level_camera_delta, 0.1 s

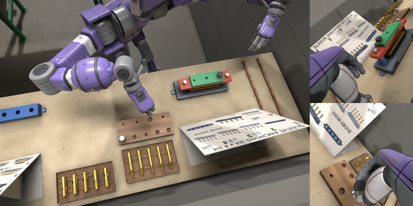R -7 759 230, -1 100 0, 60 0 -80, 21, tips 15 29 124, 24 65 125, 7 66 125, -10 43 55. L 510 748 550, -7 98 -20, 35 21 91, 46, tips 15 -16 124, 23 -78 125, 7 -77 126, -10 -40 66. Base. Camera 920, 4 95 31, 100 -4 0

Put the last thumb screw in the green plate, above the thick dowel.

R545485521500488499485t500509498i499496499m500495498r500500500 L500500500500500500501t500500500i500500500m500501500r500500500 B500500500
